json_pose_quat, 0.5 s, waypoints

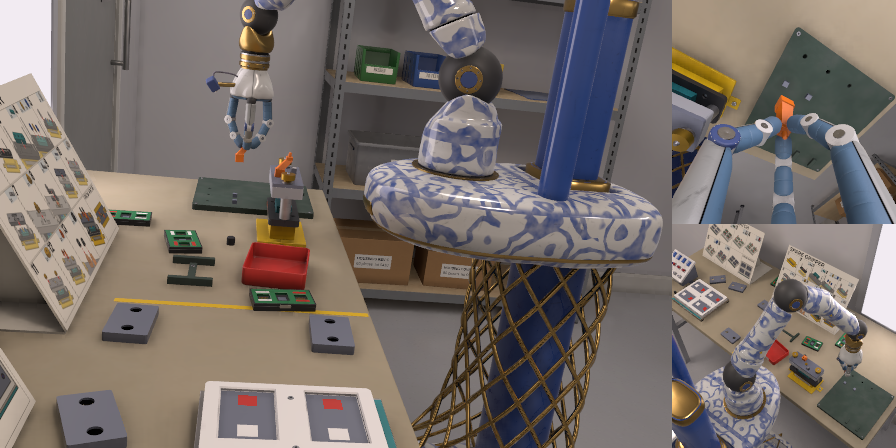R 420 -238 131, 1 -1 -100, -8 -100 1, 9, tips 0 -11 146, 11 6 147, -12 6 146. Base. Camera 570 1261 426, -22 -93 -29, -97 20 12
{"arm": {"position": [0.420, -0.238, 0.131], "rotation": [0.003, 0.999, -0.039, 0.004], "gripper": 0.009, "thumb": [0.000, -0.011, 0.146], "index": [0.011, 0.006, 0.147], "middle": [-0.012, 0.006, 0.146]}, "base": [0.000, 0.000, 0.000]}

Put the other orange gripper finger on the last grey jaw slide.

{"arm": {"position": [0.411, -0.219, 0.202], "rotation": [-0.001, 0.965, 0.260, 0.005], "gripper": 0.000, "thumb": [0.000, -0.007, 0.144], "index": [0.002, 0.002, 0.142], "middle": [-0.003, 0.002, 0.142]}}
